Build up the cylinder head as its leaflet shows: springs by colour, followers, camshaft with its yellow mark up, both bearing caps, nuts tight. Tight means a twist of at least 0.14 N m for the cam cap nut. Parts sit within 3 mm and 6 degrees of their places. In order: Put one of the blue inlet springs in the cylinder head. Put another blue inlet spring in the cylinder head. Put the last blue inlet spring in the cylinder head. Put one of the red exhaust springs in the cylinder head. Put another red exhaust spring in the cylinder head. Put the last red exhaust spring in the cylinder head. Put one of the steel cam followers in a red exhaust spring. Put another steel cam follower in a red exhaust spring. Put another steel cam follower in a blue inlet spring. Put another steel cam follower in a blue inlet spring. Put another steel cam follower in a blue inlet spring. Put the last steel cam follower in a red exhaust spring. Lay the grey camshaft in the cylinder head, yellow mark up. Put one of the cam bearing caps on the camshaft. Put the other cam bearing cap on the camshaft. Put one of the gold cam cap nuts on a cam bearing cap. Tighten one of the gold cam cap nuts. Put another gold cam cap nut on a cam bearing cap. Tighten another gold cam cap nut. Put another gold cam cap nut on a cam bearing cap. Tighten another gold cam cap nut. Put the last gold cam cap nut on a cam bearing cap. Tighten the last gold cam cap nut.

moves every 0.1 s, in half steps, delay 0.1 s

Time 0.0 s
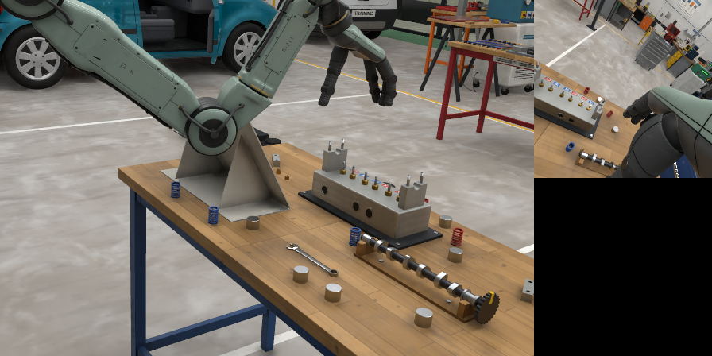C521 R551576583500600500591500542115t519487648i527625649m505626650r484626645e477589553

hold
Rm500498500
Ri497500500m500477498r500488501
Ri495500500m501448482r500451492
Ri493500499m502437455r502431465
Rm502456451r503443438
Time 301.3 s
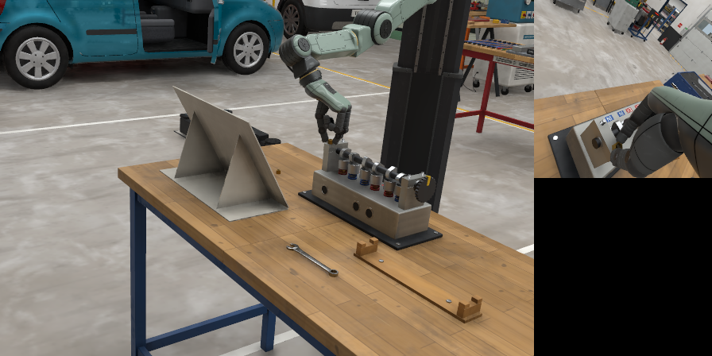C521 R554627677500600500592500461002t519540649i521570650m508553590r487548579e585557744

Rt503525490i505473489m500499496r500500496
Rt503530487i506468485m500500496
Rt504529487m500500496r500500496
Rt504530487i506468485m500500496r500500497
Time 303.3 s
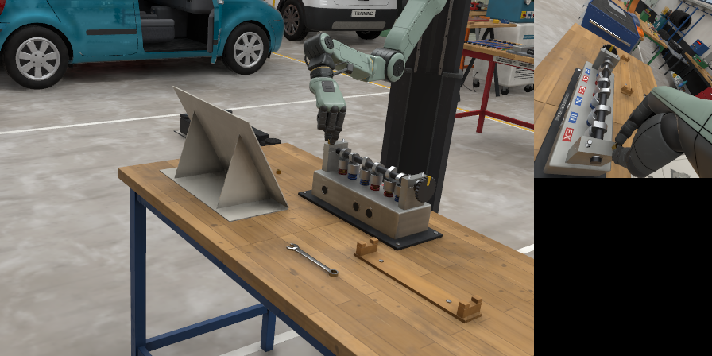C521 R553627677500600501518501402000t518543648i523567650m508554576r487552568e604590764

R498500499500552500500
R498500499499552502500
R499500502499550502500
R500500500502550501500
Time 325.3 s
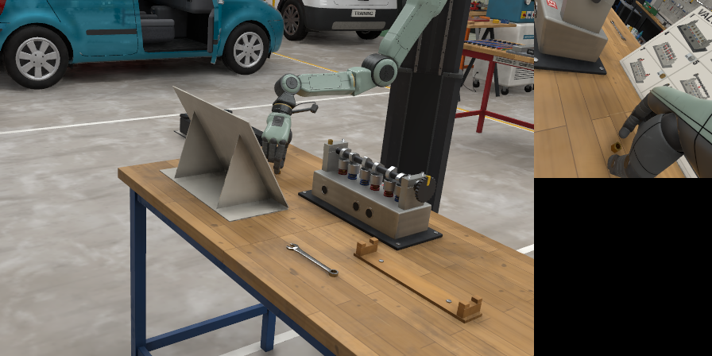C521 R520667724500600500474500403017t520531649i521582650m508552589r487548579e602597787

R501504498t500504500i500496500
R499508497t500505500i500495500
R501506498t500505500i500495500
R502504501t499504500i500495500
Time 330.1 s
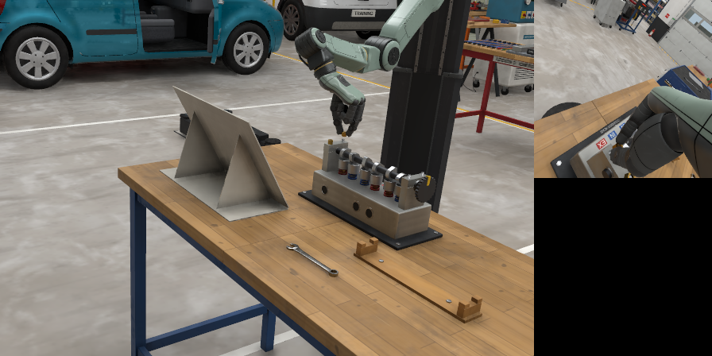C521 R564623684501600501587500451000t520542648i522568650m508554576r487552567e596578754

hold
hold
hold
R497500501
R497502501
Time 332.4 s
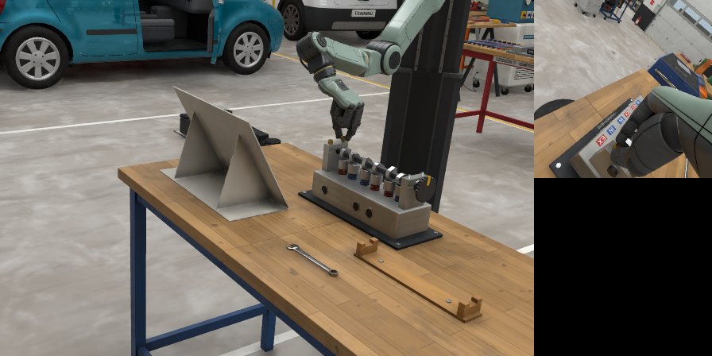C521 R564626684501600500577500436000t520542648i522568650m508554576r487552567e598583758

R500504500500550500500
R500504500500550500500
R500502500499548502500
R500502500499548502500
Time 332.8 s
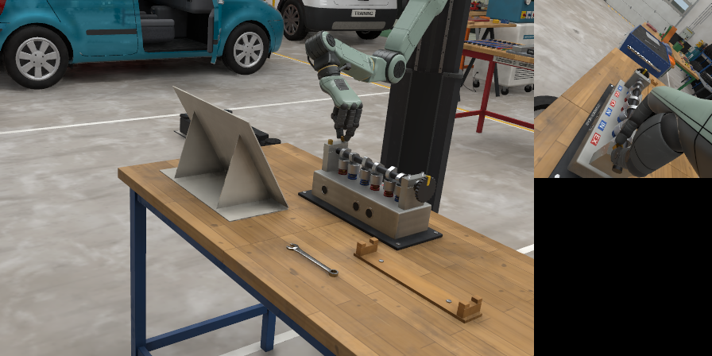C521 R564626684501600500549500413000t519542648i522567650m508554576r487552567e605591765

R498502499500550500500
R498502499500550500500
R500502500500548500500
R501502498499548502500
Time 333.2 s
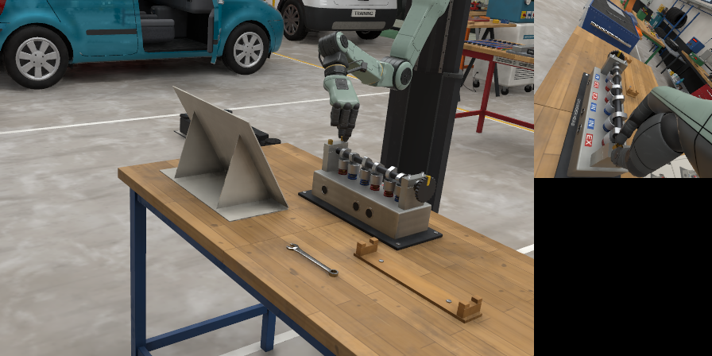C521 R563626684501600500514500401000t519542648i522567650m508554576r487552567e612597770

R501502498499548502500t504518494i502484494
R500502500499548502500
R500502500500550500500
R500502500500548500500
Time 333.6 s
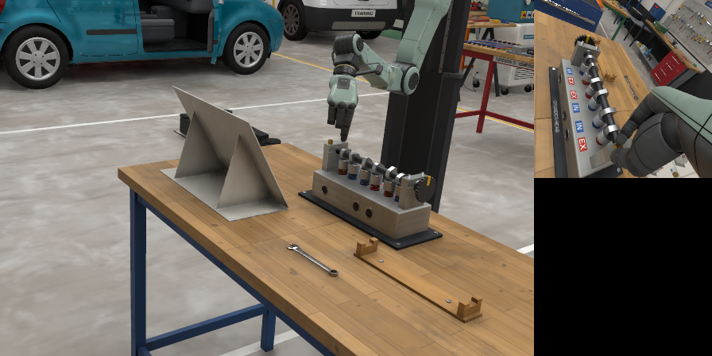C521 R563626685500600500478500403000t519541648i522567650m508554575r487552567e620601774

R500502500499548502500
R500504500499548502500
R500502500500548500500
R500502500502548501500
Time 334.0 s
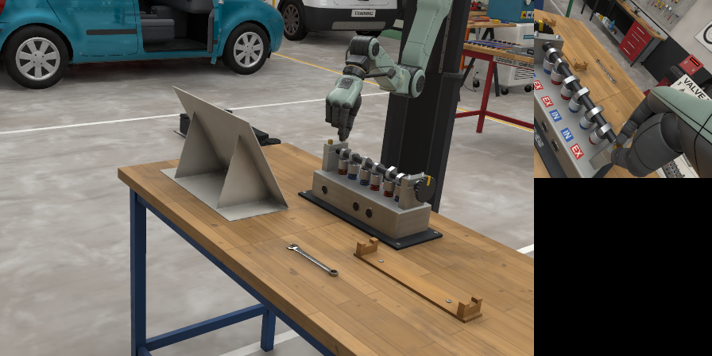C521 R563626685500600499444499417000t519542648i522568650m508554575r487552567e625603775

R500504500502548501500
R500502500502548501500
R501502498502548501500
R501502498500548500500
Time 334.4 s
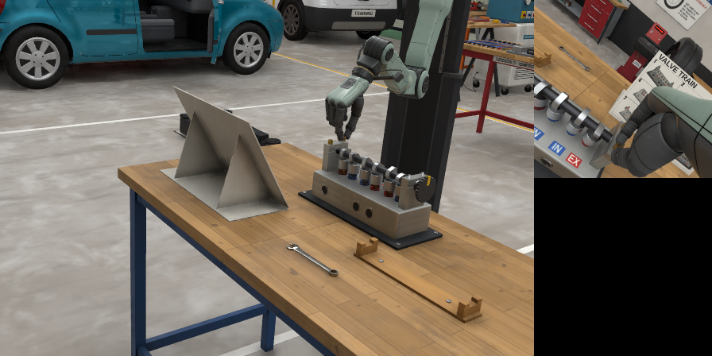C521 R563626685500600499418500443000t519542648i522568650m508554575r487552567e628603773

R501502498500548500500t505518494
R501502498502548501500
R501502498502548501500
R501502498502548501500
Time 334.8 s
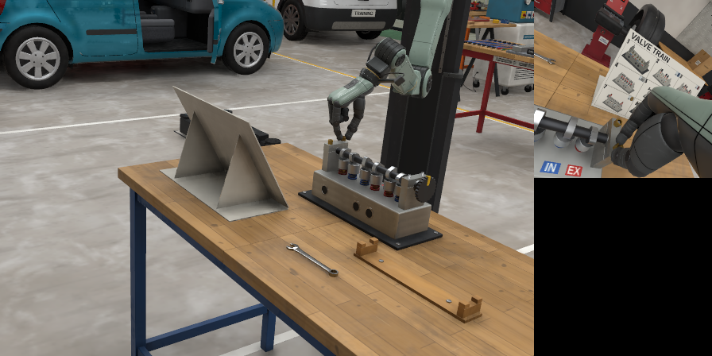C521 R563626685500600499403499477000t519542648i522568650m508554575r487552567e629601767

R501502498503548499500
R501502498501548498500
R501502498500548500500
R501502498502546501500
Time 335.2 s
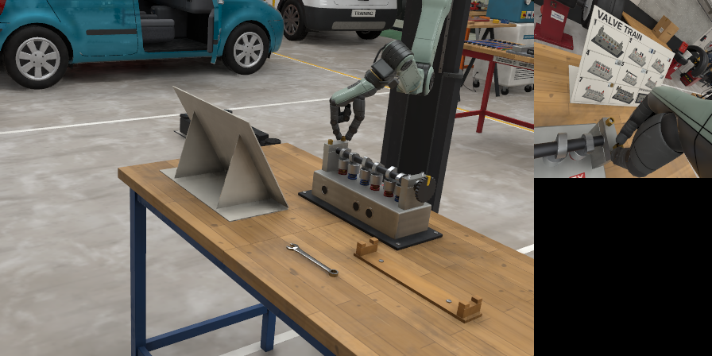C521 R563626685499600499401500514000t519542648i522568650m508554575r487552567e628597759

R501502498503544499500
R499502497501540498500
R499502497501530498500
R501502498501520498500
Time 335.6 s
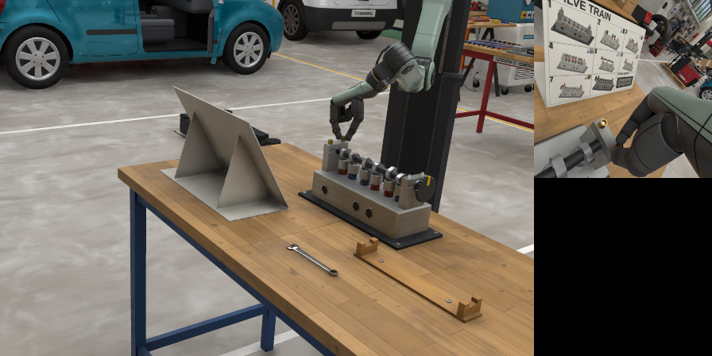C521 R564626685499600499411499546000t519542648i522568650m508554575r487552567e626591751

R501502498501510498500
hold
hold
Rt503509497i501492497
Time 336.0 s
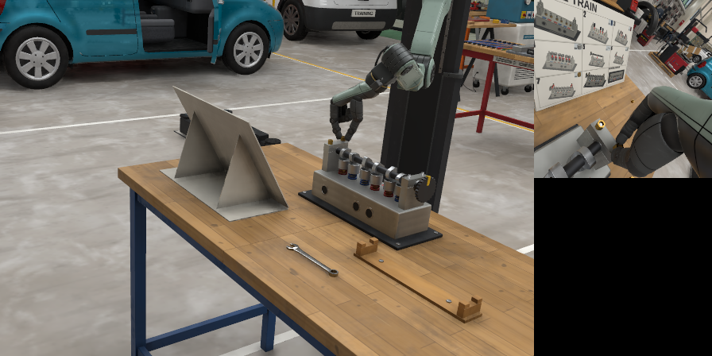C521 R564626685499600500416500554000t519542648i522568650m508554575r487552567e625589749

Rt499500500i500499500
Rt500499500i500501500
Rt500499500
Rt501499500
Rt501499500i500501500
Rt500495500i499505500m500500501r500500501
Rt500494500i498509499m500500502r500498505
Ri499507499m500499509r500499506
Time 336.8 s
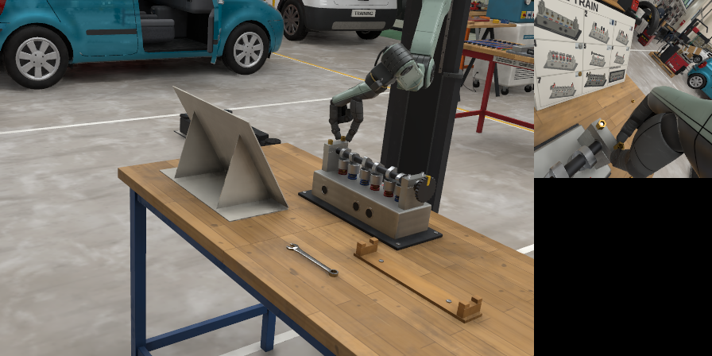C521 R564626685500600500416500554005t519538648i521572650m508554576r487552568e625589749

Rt501498500i500503500m500499506r500499506
Rm500499508r500499506
Rm500500506r500498505
R500500500500494500500m500500506r500498504
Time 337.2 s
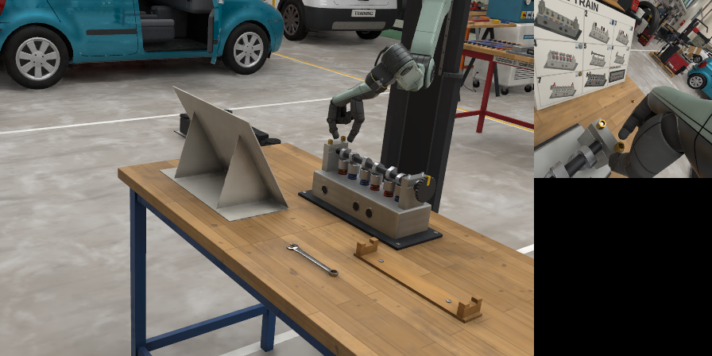C521 R564626685500600500416500554012t519534648i521579650m508552584r487550575e625589749

R500500500500480500500
R500500500500464500500
R500500500500448500500
R500500500500434500500
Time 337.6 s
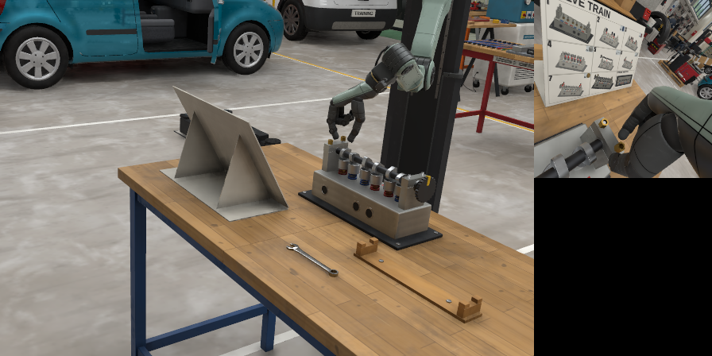C521 R564627685500600500409500541012t520534648i521578650m508552589r487548579e626592752

R499500502497424501500
R499502502497422501500
R499502502500422500500
R500500500498424499500
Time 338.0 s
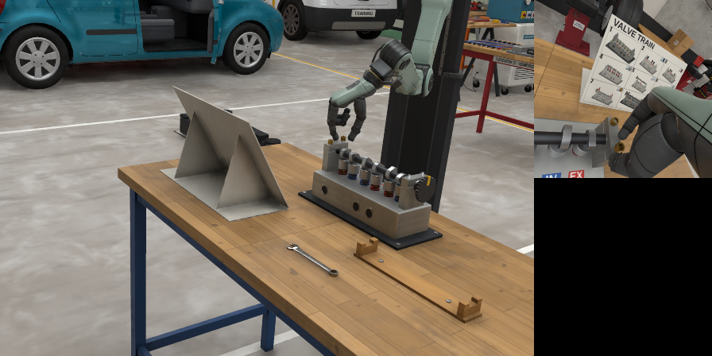C521 R563627685500600500401500487012t520534648i521578650m508552589r487548579e629600765

R500500500498426499500
R500500500498426499500
R498500499498428499500
R497502501498430499500
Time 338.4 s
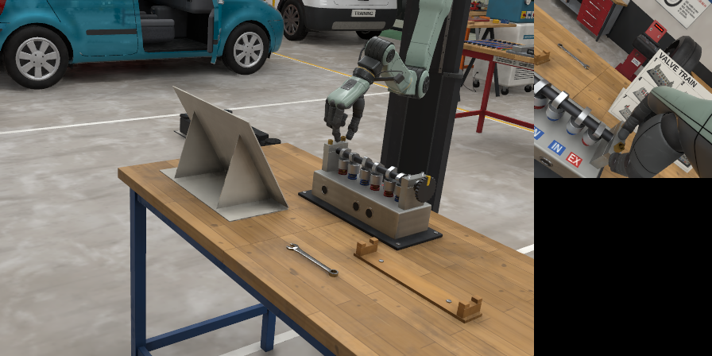C521 R563627685500600501424500435012t520534648i521578650m508552589r487548579e628603773

R500502500498430499500
R500500500499430497500
R500500500499428497500
R500500500499426497500
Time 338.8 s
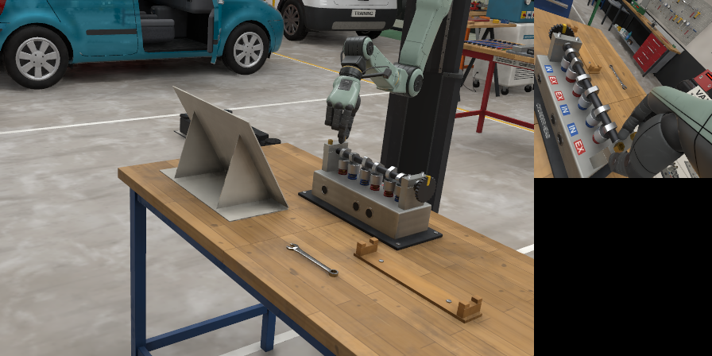C521 R563627685499600500468500405012t520534648i521578650m508552589r487548579e622602775

R500500500501422498500
R500500500501420498500
R500500500501420498500
R499500502501418498500
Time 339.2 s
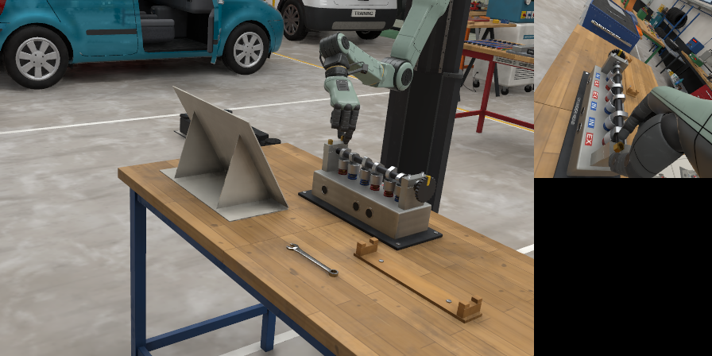C521 R563627684499600500526500403012t520534648i521578650m508552589r487548579e611596769

R499500502501422498500
R500498500501430496500
R500498500501442498500
R500498500501456498500
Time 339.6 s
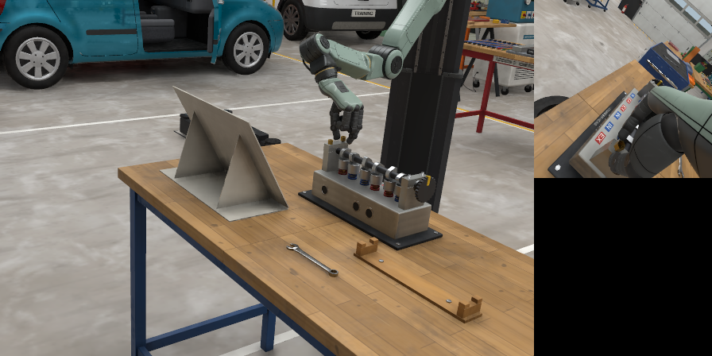C521 R564627684500600500575500434012t520534648i521578650m508552589r487548579e599584759

R502498501503472499500
R500498500502488501500
hold
hold
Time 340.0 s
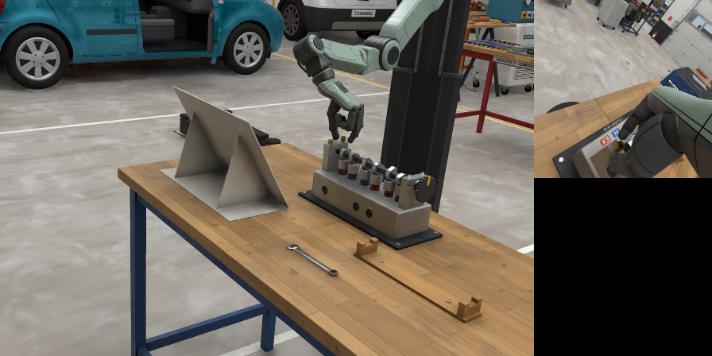C521 R564627684500600500588500453012t520534648i521578650m508552589r487548579e595578754

R501498498t500501500i500499500
R501496496t500504500i500496500
Rt500504500i500496500
Rt500504500i500495500
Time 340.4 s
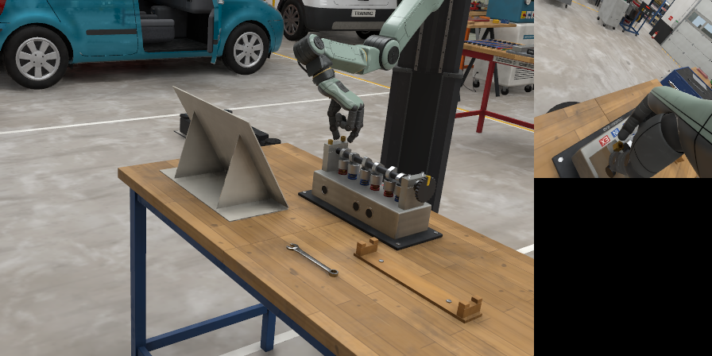C521 R564627684500600500588500453009t520536648i521576650m508552589r487548579e595577754

Rt500504500i501495500
R502500501500502500500i501495500
R500500500500510500500t500504500i501495500
R500500500500518500500t500499500i500495500
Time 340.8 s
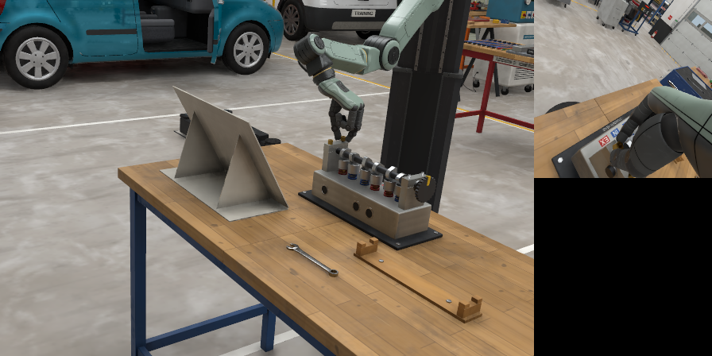C521 R564627684500600500587500451002t520540649i522570650m508552590r487548579e596578754

R500500500500528500500t500503499i500497499
R500500500500538500500t501512496i502489495m500500497r500501498
R499500502500544500500t502521493i503482492m500499496r500500496
R499500502498548499500t503523492i504479491m500500496
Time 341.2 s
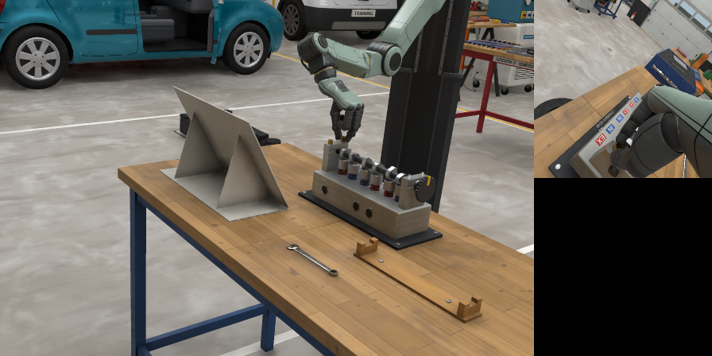C521 R564627684500600501573500432000t519541648i522568650m508552588r487549578e599583758

R500498500498552499500m500500496r500500497
R500498500499552502500i503480492m500500496r500500497
R502498501499550502500t505521493m500500496r500500497
R500498500500550500500m500500496r500501497
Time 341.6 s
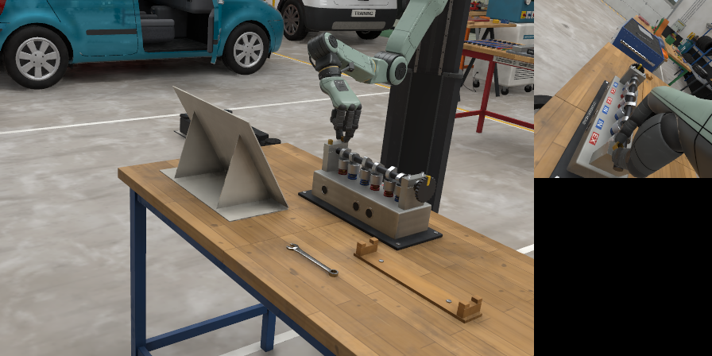C521 R563627684500600500542500409000t518542648i522567649m508552582r487548574e606591766

R500498500500550500500m500500496r500501497
R500498500499550502500
R502498501499552502500m500501497r500501497
R502498501500552500500
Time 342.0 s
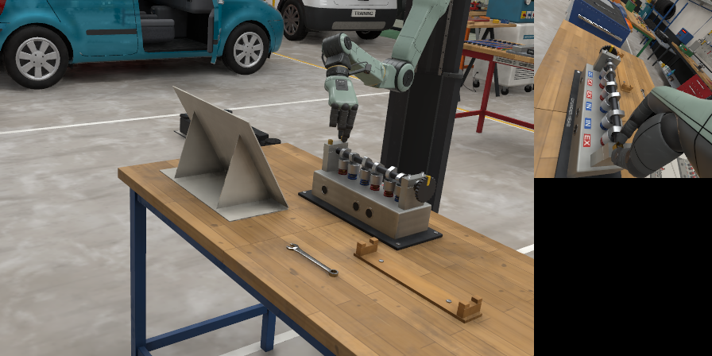C521 R563627684500600500504500400000t518542648i522567650m508552578r487549570e614598771

R502500501500550500500
R503500499499550502500m500501499r500502499
R503498499499550502500
R503498499502550501500
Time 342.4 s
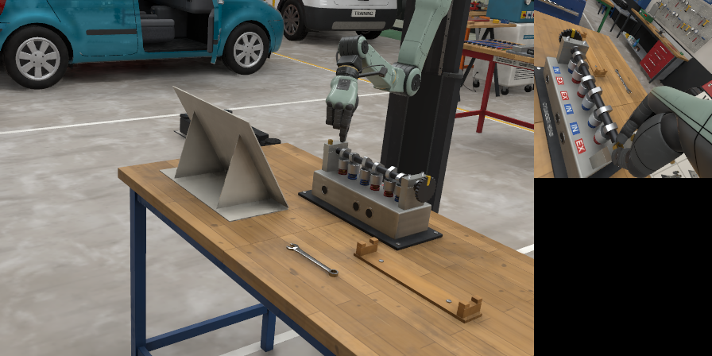C521 R563627685500600499465499406000t518542648i522567650m508554576r487551568e621602775

R501498498502552501500
R502498501500552500500t506521492
R502498501500550500500
R503498499502550501500
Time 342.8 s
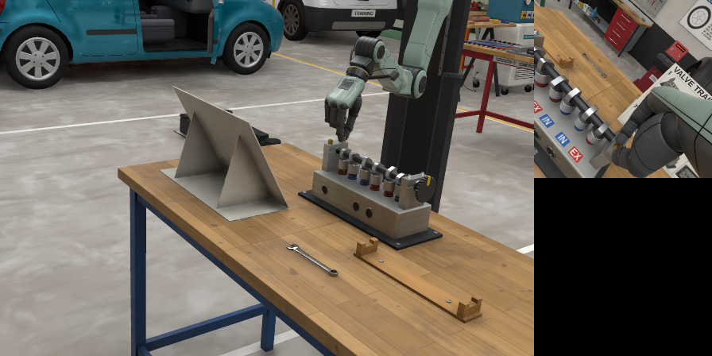C521 R563627685501600499432500427000t518542648i522568650m508554576r487552568e626603775

R503498499502550501500
R503498499502552501500
R503498499502552501500
R503496499502550501500
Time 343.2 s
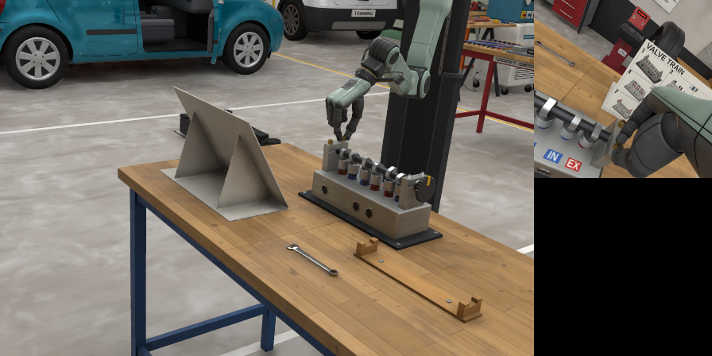C521 R563627685500600499409500459000t518542648i522568650m508554576r487552568e629603772

R503496497502550501500
R503498497502552501500
R503496499503552499500
R503496497503550499500
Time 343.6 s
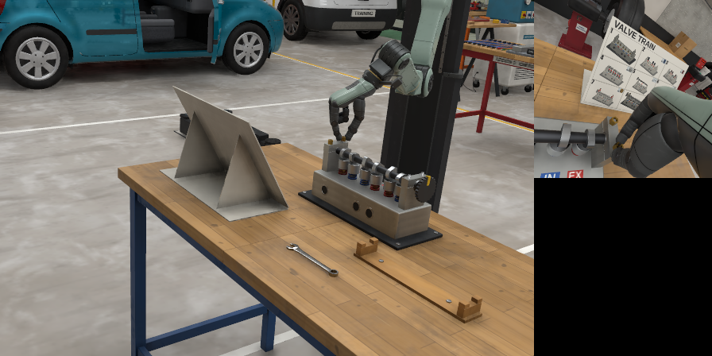C521 R563627686499600499400499497000t518542648i522568650m508554576r487552568e629600765

R503496497503550499500
R503496497502550501500
R503496497502548501500
R503496497501542498500t507521493
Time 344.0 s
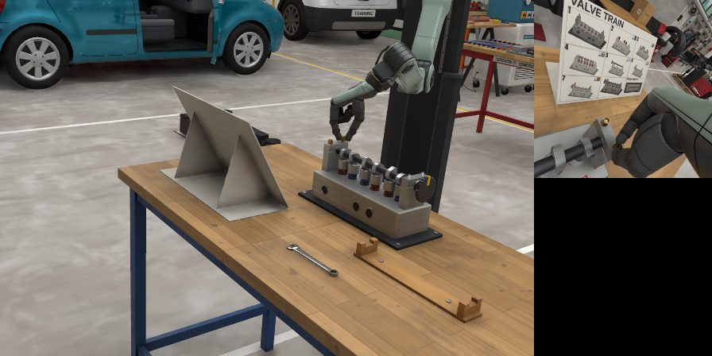C521 R564627686499600499406499534000t518542648i522568650m508554576r487552568e628595756

R503496497501532498500
R501496496503522499500
R501496496503512499500
hold
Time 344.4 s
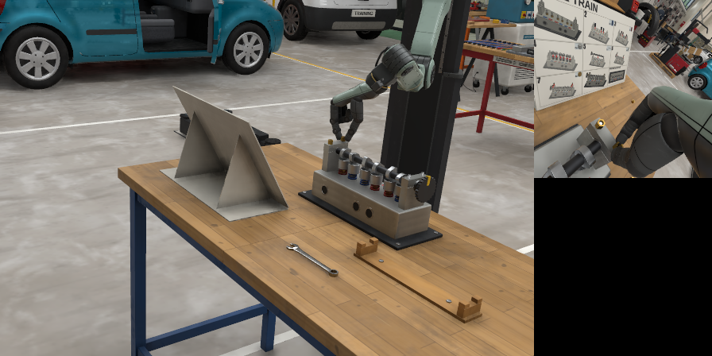C521 R564627686499600500416499554000t519542648i522568650m508554576r487552568e626590749

hold
Rt504516495i503484494
Rt501505498i501495498
Rt500499500i500501500
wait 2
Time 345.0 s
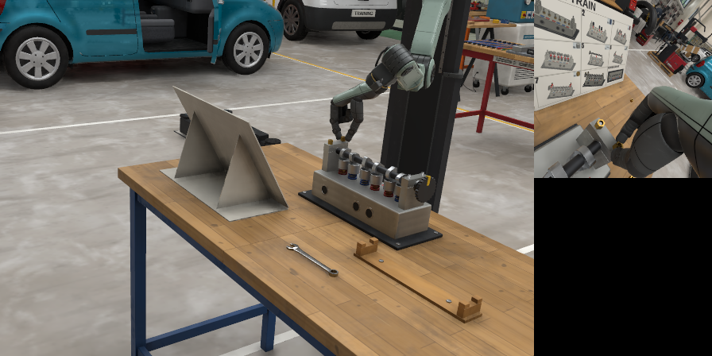C521 R564627686499600500417499555002t519541648i522570650m508554576r487552568e625589749

Rt501499500i500500499
Rt501497500i500502500
Rt500493500i499507499m500499503r500498503
Ri499508500m500499504r500497507
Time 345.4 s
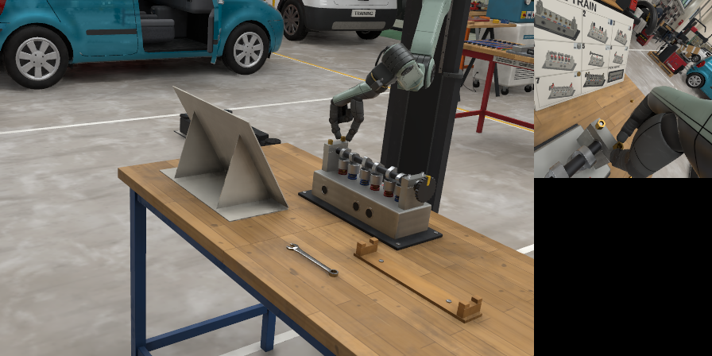C521 R564626685499600500416499555005t520539648i521572650m508554576r487552568e625589748

Rt500497500i499505500m500499509r500497508
R500500500500498500500m500500506r500499507
R500500500500486500500r500500505
R500500500500472500500m499500503r500500503
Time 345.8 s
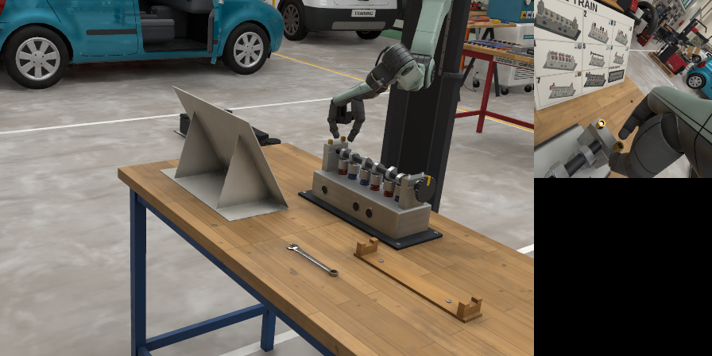C521 R564626685499600500415499553012t520534648i520579650m508553584r487549577e625589748

R501500503500454500500
R500500500498440499500m500500503
R499502502498430499500m500500503r500500501
R497500501500424500500
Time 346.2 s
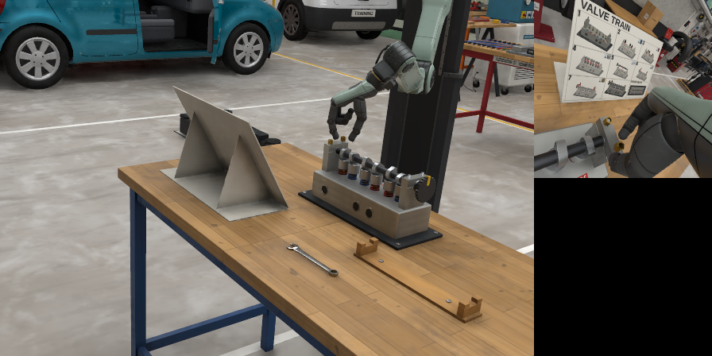C521 R564626685500600500402500517012t520534648i520579650m508553587r487549579e628595756

R498500499500420500500m500500502
R500500500498422499500
R499500502498426499500
R497500501497428501500
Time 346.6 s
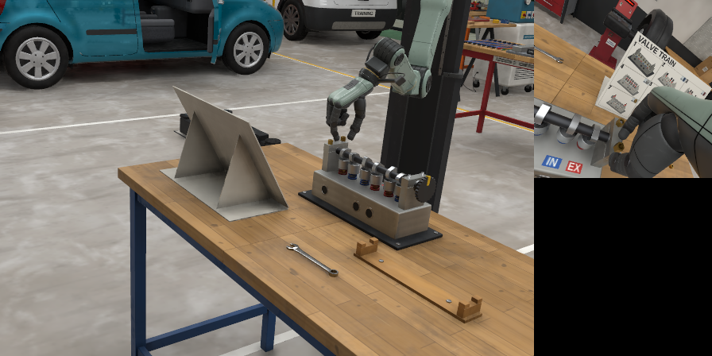C521 R564626685500600501409500459012t520534648i520579650m508552590r487549580e629601768

R498500499498428499500
R500500500498430499500
R500502500498430499500
R500502500499430497500
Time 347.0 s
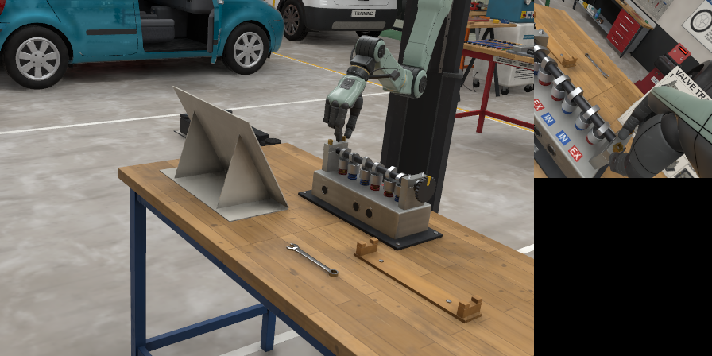C521 R563626685499600500443500418012t520534648i520579650m508552590r487549580e626603774

R500500500499428497500
R498500499499426497500
R498500499501424498500
R500500500501422498500
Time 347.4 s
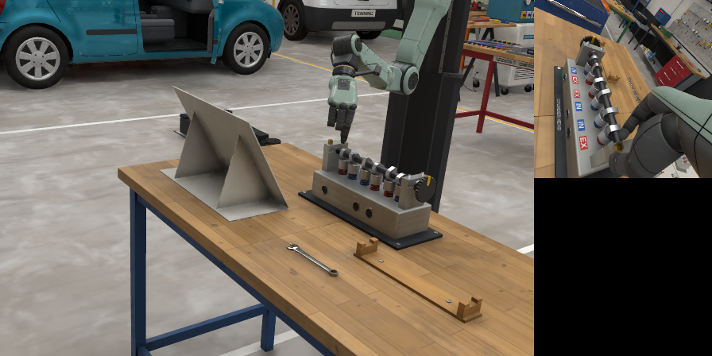C521 R563627684499600500495500400012t520534648i520579650m508552590r487549580e618600773

R501500498501420498500
R501500498501418498500
R500498500501418498500
R500498500501424496500
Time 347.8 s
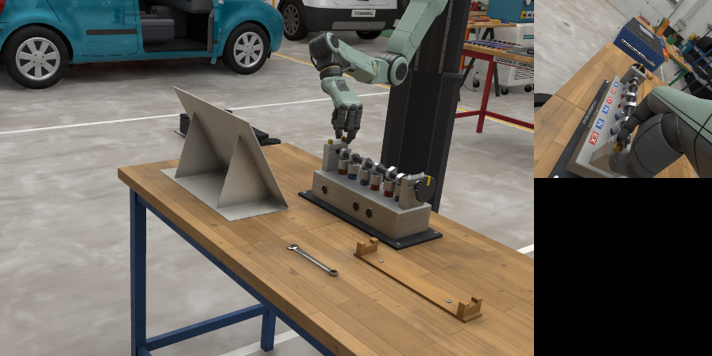C521 R563627684499600500553500415012t520534648i520579650m508552590r487549580e606592766

R500498500501434496500
R502498501501448498500
R502498501500462500500
R502498501500480500500
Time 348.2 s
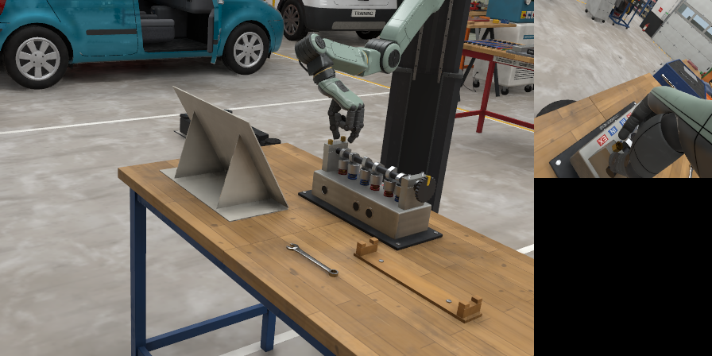C521 R564627684500600500585500448012t520534648i520579650m508552590r487549580e597580756

hold
hold
R500500500502500501500
hold
